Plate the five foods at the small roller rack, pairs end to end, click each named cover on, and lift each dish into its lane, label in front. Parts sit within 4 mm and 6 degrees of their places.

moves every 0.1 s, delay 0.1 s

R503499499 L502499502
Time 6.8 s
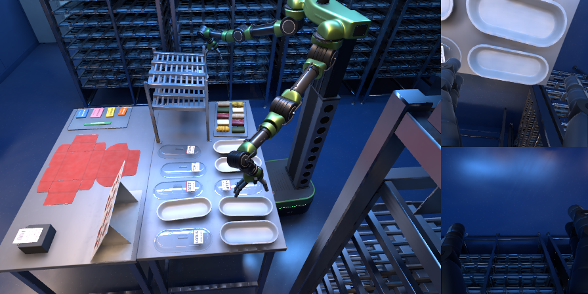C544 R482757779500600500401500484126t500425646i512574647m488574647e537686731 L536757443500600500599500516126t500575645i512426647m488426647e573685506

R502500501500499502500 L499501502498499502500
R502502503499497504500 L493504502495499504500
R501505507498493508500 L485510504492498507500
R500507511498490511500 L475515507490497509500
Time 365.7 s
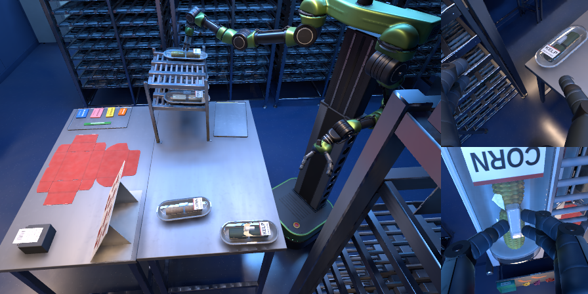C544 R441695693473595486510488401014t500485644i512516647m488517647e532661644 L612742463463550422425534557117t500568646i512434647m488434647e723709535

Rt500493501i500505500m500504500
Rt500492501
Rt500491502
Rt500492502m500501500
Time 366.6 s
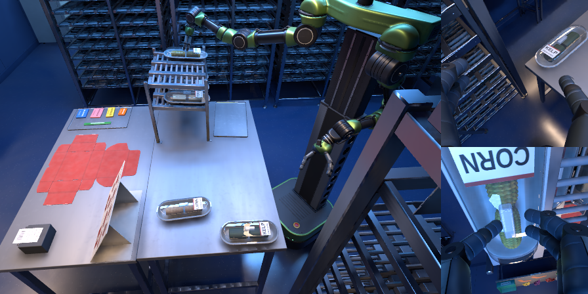C544 R441695693473595486510488401029t500475646i512521647m488521647e532660644 L612742463463551422425534557117t500568646i512434647m488434647e723709535

R502496499t500498501
Rt500500501
Rt500504500
Rt500505499
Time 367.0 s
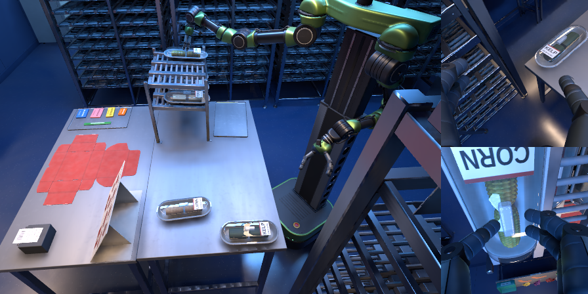C544 R441694693473595485510488401031t500473647i512521647m488521647e532660644 L612742463464550422425534557117t500568646i512434647m488434647e723709535

hold
Rt500503499
hold
R502499500t500498500i500503500m500503500
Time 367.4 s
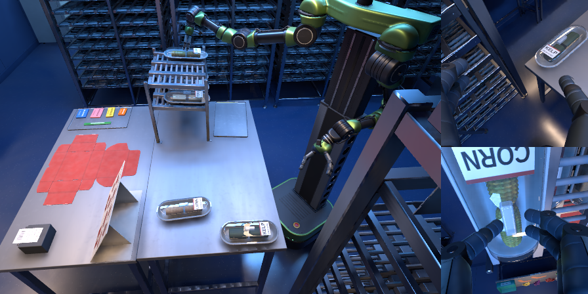C544 R441694693473595485510488401027t500477646i512521647m488521647e532660644 L612742463464550422425534557117t500568646i512434647m488434647e723709535

R502500501501499500500t500496500i500504500m500504500
R503501503502499499500
R503501504502498499500
R503501504502498498500
R503501503502498499500
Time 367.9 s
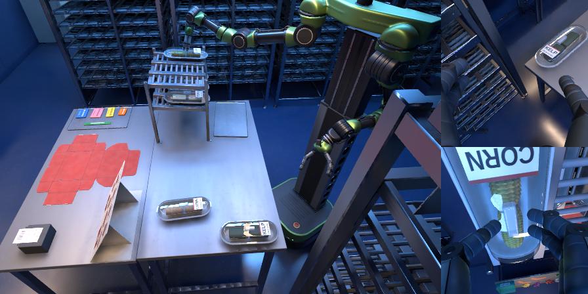C544 R441695694474596487511489401034t500474646i512525647m488524647e532660644 L612742463464550422425534557117t500568646i512434647m488434647e723709535

hold
hold
Rt500503500i500496500m500496500
Rt500512500i500488500m500488500
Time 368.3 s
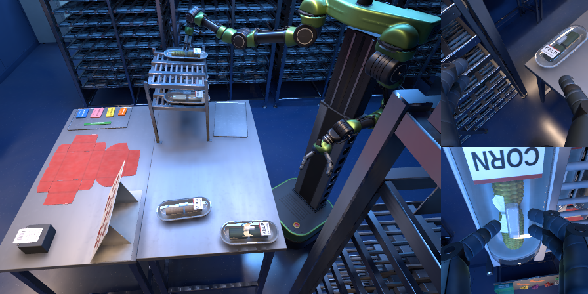C544 R441695694475596488512491401033t500474646i512524647m488524647e532660644 L612742463464551422425534557117t500568646i512434647m488434647e723709535

Rt500512500i500487500m500488500
Rt500506500i500495500m500495500
Rt500506497i500495497m500494497
Rt500516491i500488493m500487493
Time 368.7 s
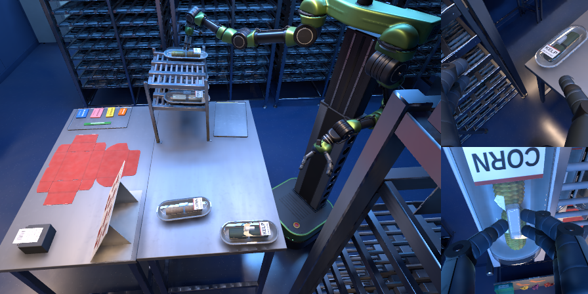C544 R441695694475596488512491401015t500484646i512515647m488516647e532660644 L612742463463550422425534557117t500568646i512434647m488434647e723709535

Rt500524485i500481490m500481490
Rt500525485i500480490m500480490
Ri500480491
Rt500525486i500478490m500478490
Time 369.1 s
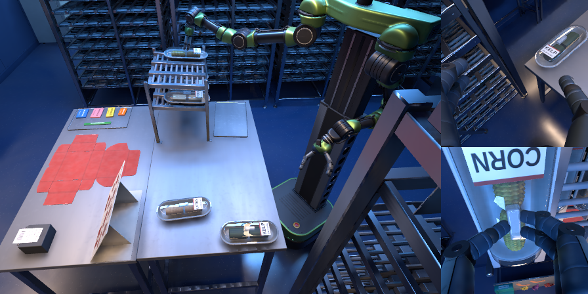C544 R441696694475596487512490401010t500487643i512514645m488514645e532660644 L612742463464550422425534557117t500568646i512434647m488434647e723709535

hold
hold
hold
hold
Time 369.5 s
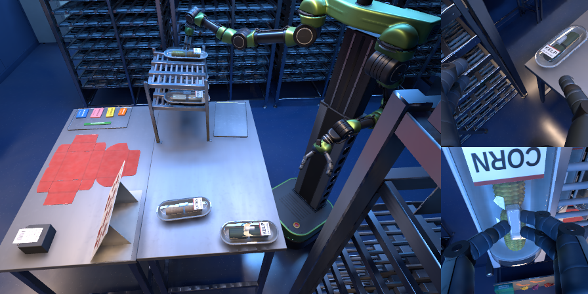C544 R441696694475596487512490401010t500487643i512513645m488514645e532660644 L612742463464550422425534557117t500568646i512434647m488434647e723709535

R502496500
R502495500
hold
hold
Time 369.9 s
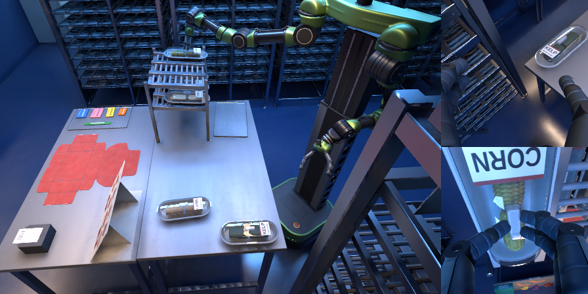C544 R441695694475596488512490401010t500487643i512514645m488514645e532660644 L612742463464550422425534557117t500568646i512434647m488434647e723709535

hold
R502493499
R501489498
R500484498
